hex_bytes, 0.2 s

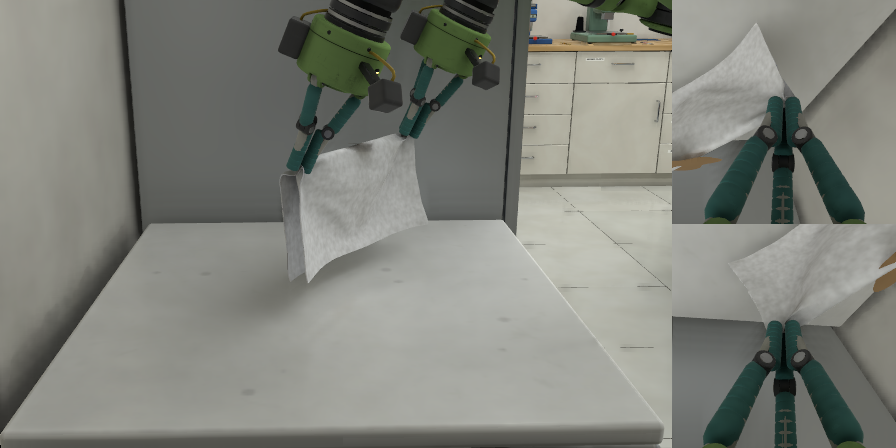R 95 175 1012, -41 90 11, -52 -14 -84, 5. L -39 175 814, -39 92 7, -50 -15 -85, 4. Camera 1199, 0 29 96, 100 0 0

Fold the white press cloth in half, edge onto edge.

6F87978D575F74D593FFF92776D7CC738751589FFF
